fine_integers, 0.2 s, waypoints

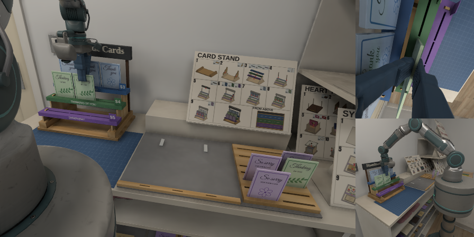R 675 -31 222, -1 0 -100, -93 36 0, 3. Base. Camera -216 -193 478, 86 -25 -45, -24 -97 8
67486,-3052,22166,17688,-25895,-11,347,0,0,0

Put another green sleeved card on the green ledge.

67405,-3090,22125,17681,-25877,-19,1747,-1,-8,0
